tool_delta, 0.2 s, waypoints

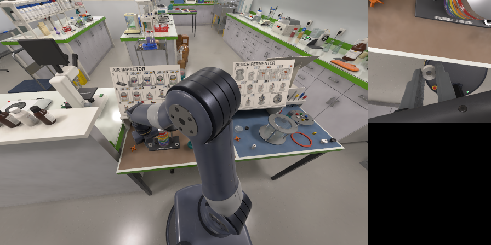R -176 557 334, -1 100 0, 85 1 52, 19. Base. Head -6 49. Camera 751, 0 75 66, 100 0 0

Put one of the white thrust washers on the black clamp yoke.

R509540471499500500495 B500500500
